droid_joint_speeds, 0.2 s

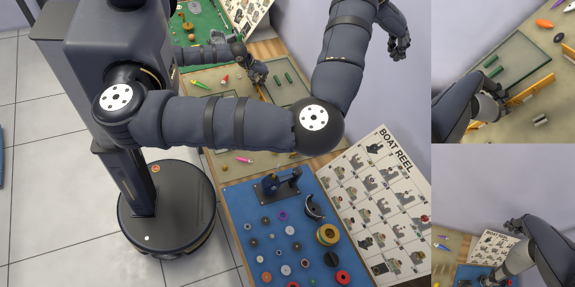R joints 102 15 -73 85 -115 97 -116, 592 -9 1304, 0 0 -100, 100 0 0, 96, tips 15 -12 123, 21 106 124, 4 106 125, -13 107 122, -28 104 102. L joints -13 12 9 104 4 -57 15, 429 352 798, 0 1 -100, -95 -31 0, 0, tips 15 -38 125, 24 -53 126, 6 -54 126, -10 -40 66, -22 -40 59. Torso joints 816. Base. Camera 225 -563 1764, 2 53 -85, 100 1 3

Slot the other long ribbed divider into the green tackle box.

[0.00, 0.00, 0.00, 0.00, 0.00, 0.00, 0.00, 0.00, 0.000, 0.000, 0.000, 0.000, 0.000, 0.000, 0.000, 0.000, 0.000, 0.000, 0.000, 0.000, 0.000, 0.000, 0.000, 0.00, 0.00, 0.00, 0.01, 0.00, -0.02, 0.00, 1.00, 0.000, -0.008, -0.007, -0.002, -0.005, -0.001, 0.000, -0.010, -0.006, 0.000, 0.000, 0.000, 0.000, 0.000, 0.000, 0.000, 0.000, 0.000, 0.00]
